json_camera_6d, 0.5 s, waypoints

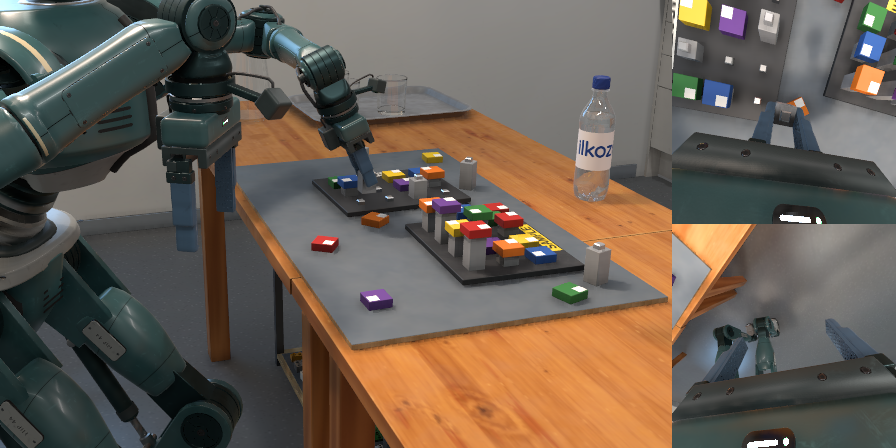R -135 -5 967, 0 94 35, -21 34 -92, 110. L 53 -83 1592, 36 82 44, 33 33 -89, 25. Base. Camera 1308, 0 -94 -35
{"right": {"position": [-0.135, -0.005, 0.967], "rotation": [0.978, 0.074, -0.196, -0.210, 0.344, -0.915], "gripper": 0.110}, "left": {"position": [0.053, -0.083, 1.592], "rotation": [0.872, -0.463, 0.156, 0.331, 0.325, -0.886], "gripper": 0.025}, "base": [0.000, 0.000, 0.000]}

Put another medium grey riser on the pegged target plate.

{"right": {"position": [-0.135, -0.005, 0.967], "rotation": [0.978, 0.074, -0.196, -0.210, 0.343, -0.916], "gripper": 0.110}, "left": {"position": [0.043, -0.081, 1.640], "rotation": [0.873, -0.462, 0.156, 0.332, 0.328, -0.885], "gripper": 0.017}, "base": [0.000, 0.000, 0.000]}
